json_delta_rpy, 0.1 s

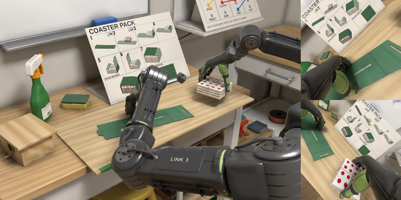R 561 -204 84, 0 0 -100, 97 26 0, 93, tips 16 -7 125, 20 101 125, 4 101 126, -13 100 122, -28 97 106. L 611 84 24, 1 0 -100, -98 19 -1, 71, tips 13 -7 125, 21 -91 126, 4 -95 125, -12 -88 122, -28 -90 109. Base. Camera -166 672 615, 69 -55 -47, -62 -78 0

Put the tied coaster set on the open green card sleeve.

{"right": {"position": {"x": 0.3, "y": -0.7, "z": 1.7}, "rotation": {"roll": 0.2, "pitch": -0.4, "yaw": -1.6}, "grip": 0.81}, "left": {"position": {"x": -16.4, "y": -10.0, "z": 0.1}, "rotation": {"roll": 0.0, "pitch": 0.0, "yaw": 1.9}, "grip": 0.59}}
